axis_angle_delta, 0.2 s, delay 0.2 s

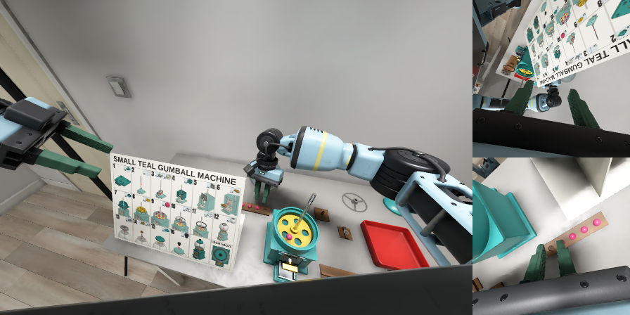R 429 -120 95, -33 10 -94, 61 79 -13, 20. L 359 238 372, 11 -66 -74, 99 17 0, 59. Base. Camera 116 -7 575, 74 -6 -67, -8 -100 0

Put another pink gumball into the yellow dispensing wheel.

right position: 0.2 0.4 -3.0; rotation: 0.11 -0.50 0.86 15.4
left position: 0.0 0.0 0.0; rotation: 0.89 0.10 0.45 0.1
base: 0.0 0.0 0.0
